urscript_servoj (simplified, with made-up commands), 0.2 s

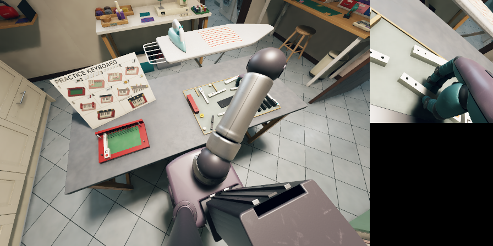R joints 51 52 -9 74 60 44 -93, 492 -465 27, 5 0 -100, 100 -8 5, 8, tips 16 36 123, 23 59 125, 7 58 124, -10 40 63, -21 39 56. Torso joints 578. Base. Head -20 60. Camera 4 128 667, 47 -17 -87, -35 -94 0
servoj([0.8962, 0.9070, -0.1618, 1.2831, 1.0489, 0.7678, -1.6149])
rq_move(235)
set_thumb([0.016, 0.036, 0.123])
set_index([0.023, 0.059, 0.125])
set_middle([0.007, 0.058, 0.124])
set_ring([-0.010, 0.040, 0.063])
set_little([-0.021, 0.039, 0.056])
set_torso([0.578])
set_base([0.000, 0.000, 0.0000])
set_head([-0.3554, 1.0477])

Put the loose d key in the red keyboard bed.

servoj([0.8887, 0.8780, -0.1758, 1.2789, 1.0276, 0.7920, -1.5800])
rq_move(255)
set_thumb([0.017, 0.056, 0.115])
set_index([0.021, 0.048, 0.121])
set_middle([0.006, 0.047, 0.120])
set_ring([-0.010, 0.040, 0.060])
set_little([-0.020, 0.040, 0.054])
